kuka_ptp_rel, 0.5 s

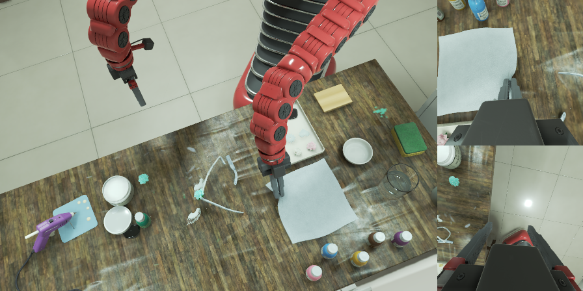R joints 42 33 -21 2 7 -36 41, 692 -277 146, 0 0 -100, -64 -77 0, 80. L joints 28 28 -22 0 -30 -24 66, 779 209 17, 34 31 -89, 68 -73 0, 4. Torso joints 579. Camera 1111 253 1021, -36 -24 -90, -42 91 -7

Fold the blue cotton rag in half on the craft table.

L: PTP_REL {A1 1.54, A2 0.06, A3 -0.79, A4 -0.10, A5 0.19, A6 0.03, A7 -0.01}
L: GRIP(0.0)
